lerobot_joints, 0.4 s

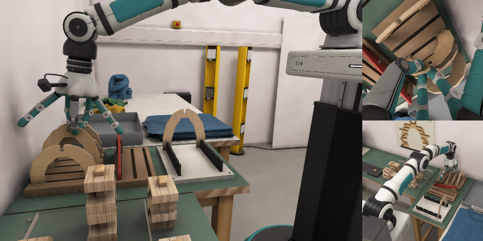R joints 10 75 39 0 58 86, 822 -137 128, 14 -2 -99, -12 -99 0, 7, tips 0 -11 147, 112 -37 129, 7 9 147, -7 10 147, -112 -37 130. Torso joints 743. Base. Camera 781 525 320, -35 -90 -26, -93 36 2
{"j1.pos": 10.4, "j2.pos": 74.5, "j3.pos": 39.3, "j4.pos": 0.5, "j5.pos": 57.8, "j6.pos": 86.0, "grip.pos": 4, "thumb_x.pos": 0.0, "thumb_y.pos": -10.6, "thumb_z.pos": 147.1, "index_x.pos": 112.5, "index_y.pos": -36.6, "index_z.pos": 129.1, "middle_x.pos": 7.1, "middle_y.pos": 9.5, "middle_z.pos": 147.4, "ring_x.pos": -7.2, "ring_y.pos": 9.6, "ring_z.pos": 147.4, "little_x.pos": -112.4, "little_y.pos": -36.6, "little_z.pos": 129.6, "t1.pos": 742.8, "forward.pos": 0.0, "left.pos": 0.0, "turn_left.pos": 0.0}

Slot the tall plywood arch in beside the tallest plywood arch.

{"j1.pos": 10.4, "j2.pos": 72.6, "j3.pos": 40.4, "j4.pos": 0.5, "j5.pos": 58.7, "j6.pos": 86.0, "grip.pos": 0, "thumb_x.pos": 0.0, "thumb_y.pos": 14.4, "thumb_z.pos": 128.9, "index_x.pos": 108.5, "index_y.pos": -35.6, "index_z.pos": 133.1, "middle_x.pos": -7.1, "middle_y.pos": -10.3, "middle_z.pos": 131.3, "ring_x.pos": 7.0, "ring_y.pos": -9.3, "ring_z.pos": 131.5, "little_x.pos": -108.4, "little_y.pos": -35.6, "little_z.pos": 132.6, "t1.pos": 742.9, "forward.pos": -0.2, "left.pos": 0.0, "turn_left.pos": 0.0}
